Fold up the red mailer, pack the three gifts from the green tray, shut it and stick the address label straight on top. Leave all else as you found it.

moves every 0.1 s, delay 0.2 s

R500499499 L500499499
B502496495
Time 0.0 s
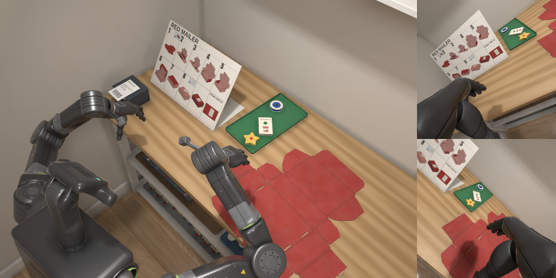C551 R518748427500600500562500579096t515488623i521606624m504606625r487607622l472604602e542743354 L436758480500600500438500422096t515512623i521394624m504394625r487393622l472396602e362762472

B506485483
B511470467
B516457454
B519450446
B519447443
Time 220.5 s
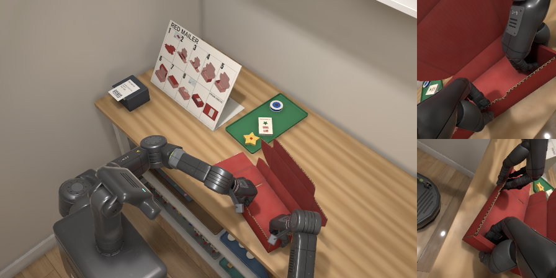C551 R564800391512597477453526585008t515536623i520558622m504560623r488562620l473563609e558776314 L535791420494600496411493455000t515462624i520450626m505450625r487451621l472451609e458767460

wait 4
R500513497499500501500
R500513497500500502500
R500512496502500504500
R501512496503500505500
R501512496504500506500
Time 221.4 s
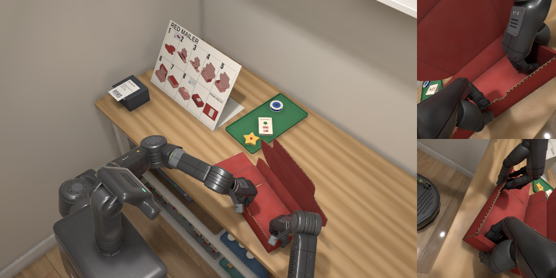C551 R564800390511597478453524585008t515536623i520558622m504559623r488562620l473563609e557776313 L535791420494600496411493455000t515462624i520450626m505450625r487451621l472451609e458767460

R501512496504500506500
R502512496505500506500
R502512496505500506500
R501512496503501507500
R501512498501501508500
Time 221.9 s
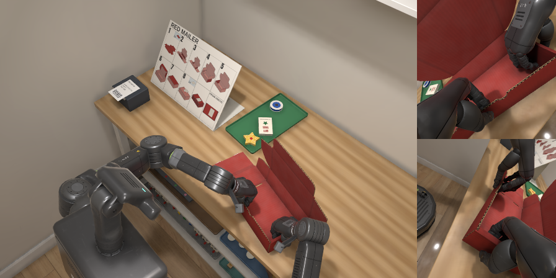C551 R564801390502599488451511587007t515537622i520559623m504560623r488562620l473563609e556778309 L535791420494600496411493455000t515462624i520450626m505450625r487451621l472451609e458767460

R501511498499501509500
R501511498499501509500
R501511499499500509500
R501511499499500509500
R500510499499501508500
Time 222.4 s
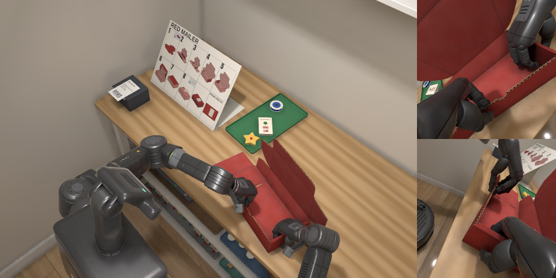C551 R565801390488599493452501588007t516539622i520560624m504561624r488562620l473563609e556780308 L535792420494600496411493455000t515462624i520450626m505450625r487451621l472451609e458767460

R500510499499501507500
R500510499498501505500
hold
hold
hold
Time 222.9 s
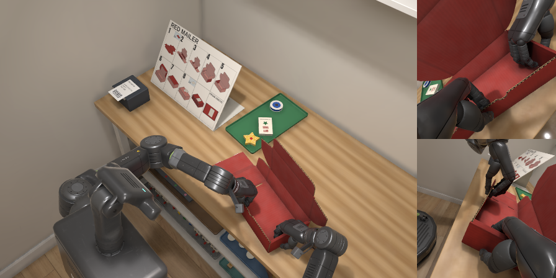C551 R565801390477597494452494588007t516539621i520561624m504562624r488562620l473563609e555780310 L535791420494600496411493455000t515462624i520450626m505450625r487451621l472451609e458767460

Lt502476490r501504498l501500500
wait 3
R500510499498501503500
R500510499499502505500
R500510499499502506500
R500510499499502506500
R501510499498502507500
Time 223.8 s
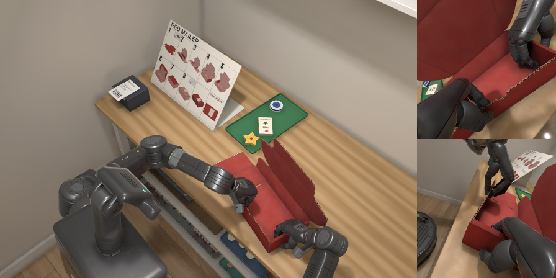C551 R565801390475597495453492588007t516539622i520561624m504562624r488562620l473563609e555781310 L535791420494600496411493455000t515462624i520449626m505449625r487450621l473451610e458767460

R501510499498503508500
R501510498498504508500
R501510498498504509500e499503498
R502510498498504510500
R502510498498504511500r500498500
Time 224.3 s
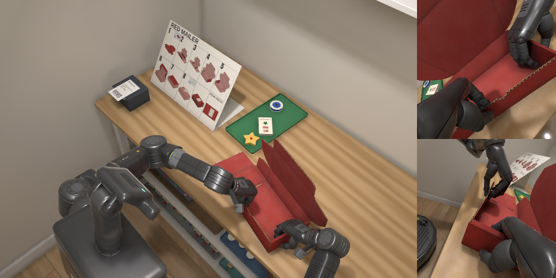C551 R565800390472596496453490588008t516538622i520561624m504561624r488562621l472563609e555781310 L535791420494600496411493455000t515462624i520449626m505449625r487450621l473451610e458767460

R502511498498504511500
R502511498498504511500
Rr500498500
hold
Rr500497499 Li500510496m500506497l499501499
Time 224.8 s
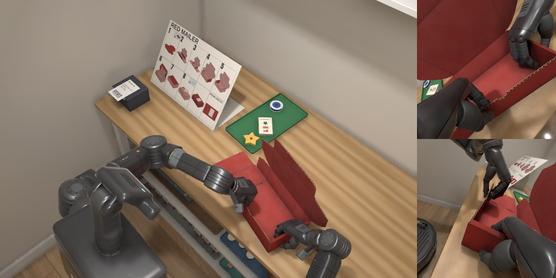C551 R565800390469595497453487587008t515537622i520560624m504561624r488561621l472563609e555781310 L535791420494600496411493455000t515462624i520449626m504449625r487450621l472451609e458767460

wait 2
Rt503519492i500491497m500498499r500498500
R502511498496505509500t502514494i500494498m500499499r500499500
Rt501510497i500496499m500500499
R502512498496504509500t501508497i500497499m500501500
R502512497t501507498i500498499r500499500
R502513497495503508500t501506498i500499499
R501513497t501505498m500501500
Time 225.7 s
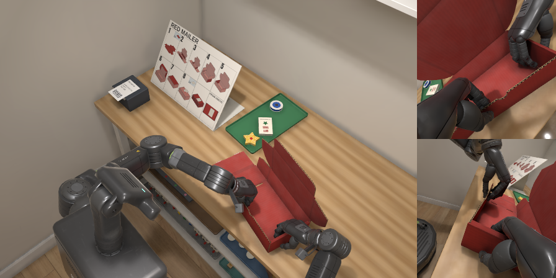C551 R565800390469595497454488588010t515536623i520561624m504562624r488561621l472563609e555781310 L535791420494600496411493455000t515462624i520449626m504449625r487450621l472451609e458767460

R501513497494503507500t501505499i500499500
Rt501504499 Ll501501500
R501514497494502507500t501505499l500499500
Ri500498500m500499501
R501514497495502507500
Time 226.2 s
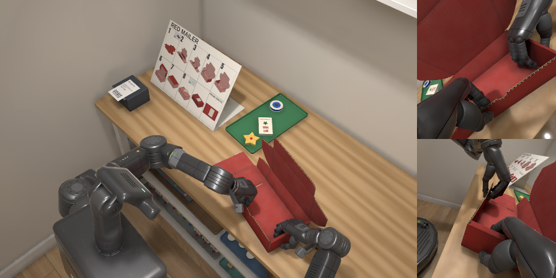C551 R564800390470595495454490588012t515535623i520562624m504563624r488561622l472563609e556780311 L535791420494600496411493455000t515462624i520449626m504449625r487450621l472451609e458767460

R500514497495502507500m500499500r500499500l501499500
Rm500499500
Rl501499500
Ri500498499
Rl500499500
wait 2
Rt500503500i500499500
Rt500501500i500500501r500499500
Rt500499500i500501500m500501500r500501500l500501500
Rt500498500i500502500m500502500r500502500l500502500
Ri500503499m500503500r500503500l500503500
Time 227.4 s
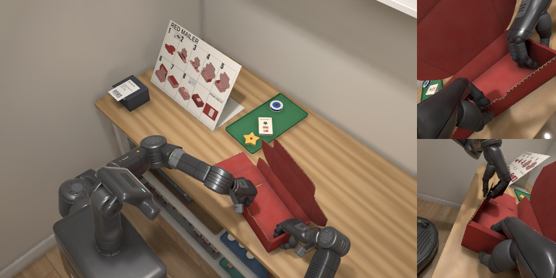C551 R564800390470595494454491588012t515534624i520561625m504562625r488561621l472561609e556780311 L535791420494600496411493455000t515462624i520449626m504449625r487450621l472451609e458767460

Rt500497500i500503500m500504500r500504500l501504500
R501514496t500491500i500508500m500508500r500510500l500510500
Rt500491501i500507501r500512500l501510500
Rt500492501i500506501r500511501l501509500
Rm500502501r500508501
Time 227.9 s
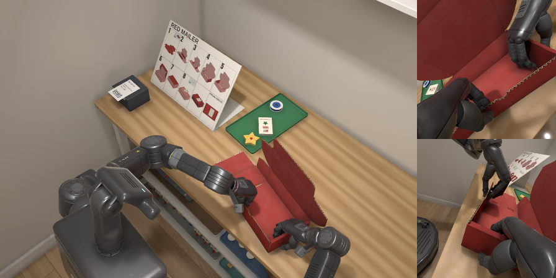C551 R564800390470595494454491588025t515528624i521567625m504568625r488568621l471569609e556780311 L535791420494600496411493455000t515462624i520449626m504449625r487450621l472451609e458767460

Ri500501500m500501500
Rt501499500m500501500
Rr499502500
hold
Rt500499500r499500501
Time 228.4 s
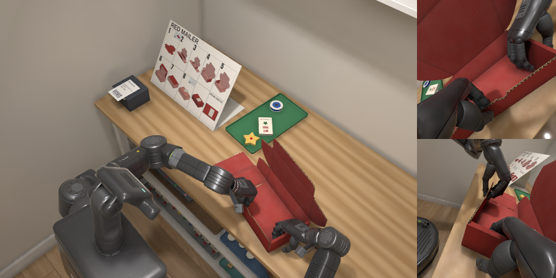C551 R564801390470595494454491588035t515522624i521572625m504573625r488576621l472575609e556780311 L535791420494600496411493455000t515462624i520449626m504449625r487450621l472451609e458767460

R501513497495502507500
Rm500499500r500499501
R500514497494501507500r500498501
R500514496494501508500 Lm500507497r501504498l501501500
R500515496493501508500r500498500
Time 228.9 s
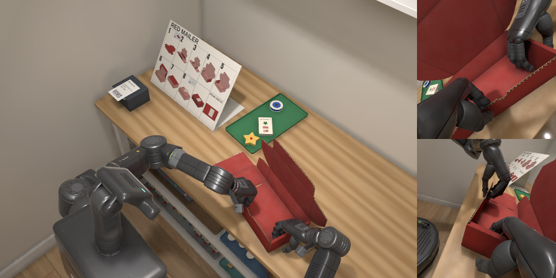C551 R564800390469595494454491588036t515521624i521572625m504573625r487576622l472575609e556780312 L535791420494600496411493455000t515462624i520449626m504449625r487450621l472451609e458767460

R500515496493501508500r500497500
R500516496492501509500r500497500
hold
R500517497492501509500r500496500
hold
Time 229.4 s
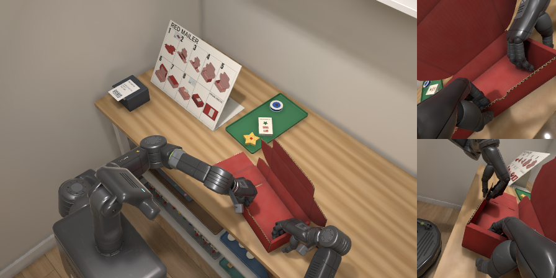C551 R564800390467594492454491588036t515521624i521572625m504573625r487575622l472575609e556780313 L535791420494600496411493455000t515462624i520449626m503449625r487450621l473451609e458767460

hold
Rr500497501
hold
hold
R500518495
hold
Rr500497501 Lm501507496r501503499l500501499
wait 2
R500518495492501507500t500505500i500496500m500495500r500494500l501496500
R500517495490500506500
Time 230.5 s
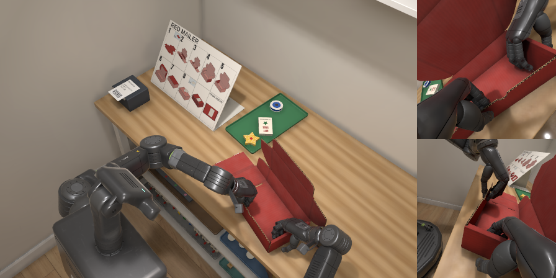C551 R564800391465593491454491588036t515521624i521572625m504573625r487573622l472575609e556780313 L535791420494600496411493455000t515462624i520449626m503449625r487450621l472451609e458767460

R500517495490500505500t500505500i500496500m499500500l500496500
R500517494490500505500t500505500i500495500m500502500r500495500l500495500
R500517494491500505500t500504500l500495500
Rt500504500i501500500r500495500l500495500
Rt500504500r500500501l500494500
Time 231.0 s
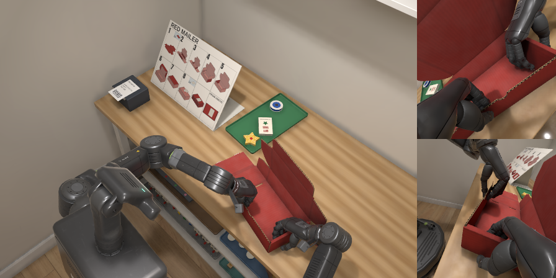C551 R564800391466593487453494588025t515529624i521566626m504572626r488574621l472568609e556779315 L535791420494600496411493455000t515462624i520449626m503449625r487450621l472451609e458767460

Rt500504500i500502500r500501501l500494500
Rt500504500l501500500
R499517494t499500500i500499500m500499500
Rt501511496i500493498m500496499
Rt502523490i500487496m500493497r500498501
Rt504532485i499483494m500491497r500497500l500498499
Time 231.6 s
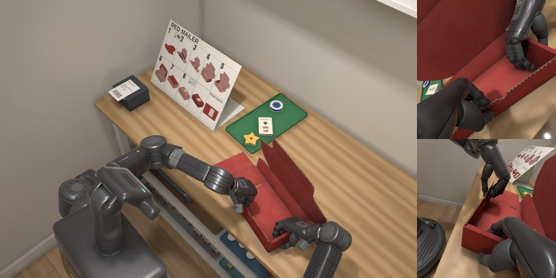C551 R564800391466593487453495588020t515533624i521567625m504571625r488575621l473566610e556779315 L535791420494600496411493455000t515462624i520449626m503449625r487450621l472451609e458767460

Rt503530486
Ri499484495r500497501l500498499
hold
hold
hold
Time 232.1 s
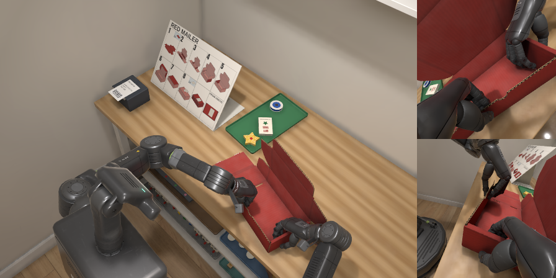C551 R564800390467593486452496588014t515536623i521565625m504566624r488575620l472566609e557779315 L535791420494600496411493455000t515462624i520449626m503449625r487450621l472451609e458767460

hold
R499516495
R499515495494502505500
R499514495
R499513496
R499512496495501505500
hold
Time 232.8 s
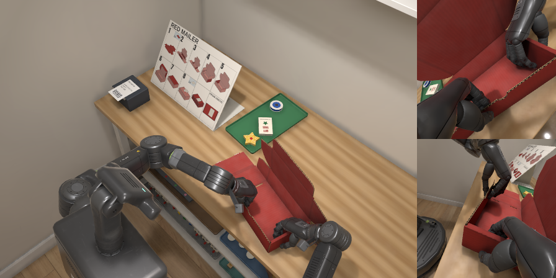C551 R564800390467593486452497588013t515536623i521563625m504565624r488575620l472565609e557778315 L535792420494600496411493455000t515462624i520449626m503449625r487450621l472451609e458767460

R499511496
R499510497495502504500
Rt504530486i499485495m500495499
hold
hold
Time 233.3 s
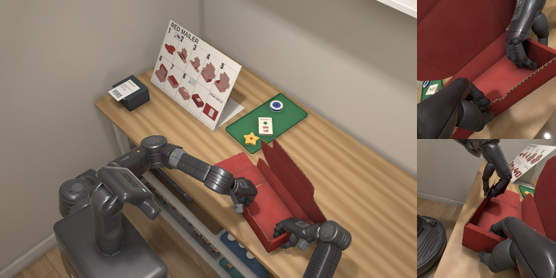C551 R564800390468594486452497588011t515537623i521562624m504564623r489576621l472564609e557778315 L535792420494600496411493455000t515462624i520449626m503450625r487450621l472451609e458767460

R499510497i500486495
hold
hold
hold
R499509497496502504500
R499508497
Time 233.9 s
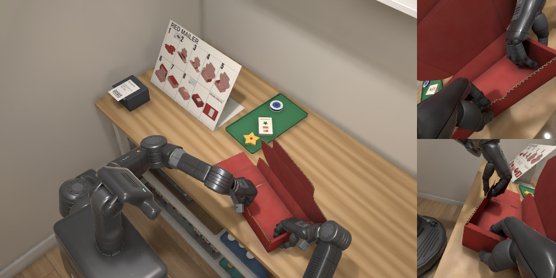C551 R565800390468594485452497587009t515537623i521561624m504562624r488576621l472564609e557778315 L535792420494600496411493455000t515462624i520449626m503450625r487450621l472451609e458767460

R499507497497502503500
hold
R499506498497502503500
R499505498497502503500r499496500
R499504498498502502500
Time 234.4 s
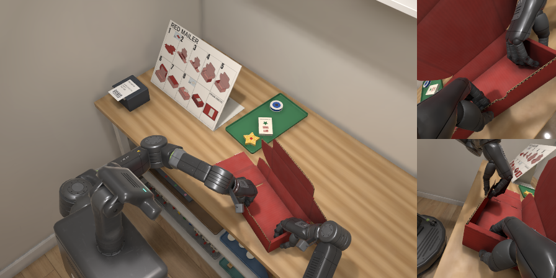C551 R565800390469594486451497587007t516538623i521559624m504561623r489577621l472564609e557778315 L535792421494600496411493455000t514462624i520449626m503450625r487450621l472451609e458767460

R499503498
Rt503529486i499489496m500497499
hold
hold
Rr500495500
hold
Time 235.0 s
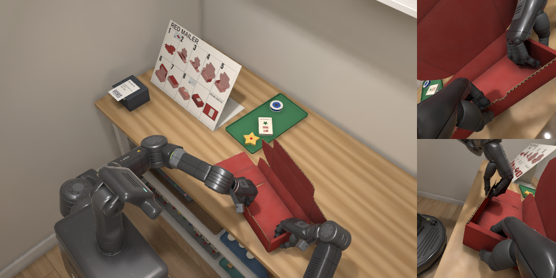C551 R565800390469594485451498587004t515539623i520558624m504559622r488577621l472564609e557778315 L535792421494600496411493455000t514462624i520449626m503449625r487450621l472451609e458767460

hold
R499504499
R499506499498502503500
R499508499498502504500
R499510499497502505500
R499511499t504530485
R499513498496503505500i500488495 Lt502477490m501508496r500503499l501500500
R499514498496503506500
